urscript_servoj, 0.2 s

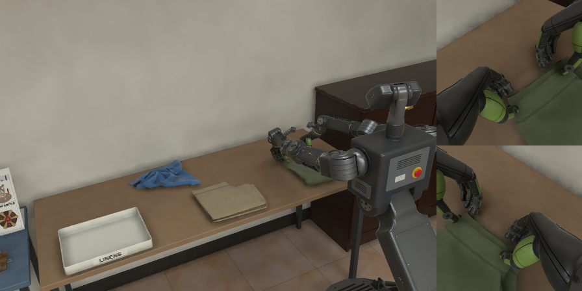R joints 74 -2 -41 12 59 -58 -3, 686 -61 35, -26 29 -92, 95 24 -19, 27, tips 15 26 124, 21 68 125, 4 68 126, -13 68 121, -28 70 109. L joints 73 0 -52 17 68 -58 1, 683 61 34, -26 -29 -92, -95 23 20, 27, tips 15 -26 125, 21 -68 125, 4 -68 126, -12 -68 122, -28 -70 109. Torso joints 378. Base. Camera -1020 1164 1166, 82 -34 -45, -41 -91 -6
servoj([1.2873, -0.0357, -0.7089, 0.2154, 1.0379, -1.0151, -0.0454]) # right
rq_move(184) # right
set_thumb([0.015, 0.026, 0.124]) # right
set_index([0.021, 0.068, 0.125]) # right
set_middle([0.004, 0.068, 0.126]) # right
set_ring([-0.013, 0.068, 0.121]) # right
set_little([-0.028, 0.070, 0.109]) # right
servoj([1.2744, 0.0083, -0.8989, 0.3008, 1.1922, -1.0133, 0.0243]) # left
rq_move(184) # left
set_thumb([0.015, -0.026, 0.125]) # left
set_index([0.021, -0.068, 0.125]) # left
set_middle([0.004, -0.068, 0.126]) # left
set_ring([-0.012, -0.068, 0.122]) # left
set_little([-0.028, -0.070, 0.109]) # left
set_torso([0.378])
set_base([0.000, 0.000, 0.0000])

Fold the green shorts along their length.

servoj([1.2537, -0.0011, -0.7445, 0.3110, 1.0489, -0.9646, -0.0216]) # right
rq_move(185) # right
set_thumb([0.015, 0.026, 0.125]) # right
servoj([1.2698, 0.0116, -0.8927, 0.3110, 1.1823, -0.9411, -0.0004]) # left
rq_move(183) # left
set_thumb([0.015, -0.025, 0.125]) # left
set_little([-0.028, -0.069, 0.110]) # left
set_torso([0.380])
set_base([0.000, 0.000, -0.0001])
